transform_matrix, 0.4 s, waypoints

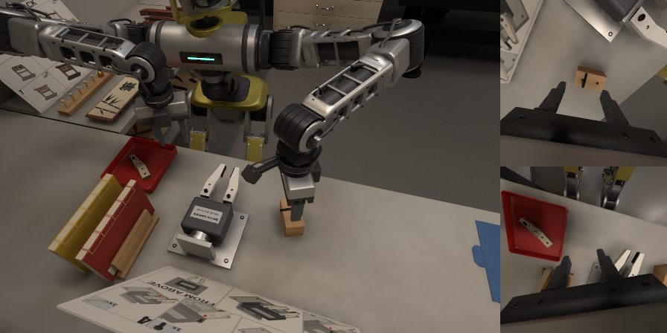R 316 -31 144, 1 0 -100, -34 94 0, 49. L 448 279 131, 0 3 -100, -96 -28 0, 65. Base. Camera 774 268 638, -62 -14 -77, -18 98 -4
right matrix: -0.939 -0.345 0.007 0.316 -0.345 0.939 0.003 -0.031 -0.008 0.001 -1.000 0.144; gripper: 0.049
left matrix: 0.281 -0.960 -0.004 0.448 -0.959 -0.281 0.026 0.279 -0.026 -0.003 -1.000 0.131; gripper: 0.065
base: 0.000 0.000 0.000

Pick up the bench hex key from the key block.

right matrix: -0.889 -0.458 0.000 0.291 -0.458 0.889 -0.003 -0.077 0.001 -0.003 -1.000 0.151
left matrix: 0.282 -0.959 -0.001 0.448 -0.959 -0.282 0.024 0.279 -0.024 -0.006 -1.000 0.131
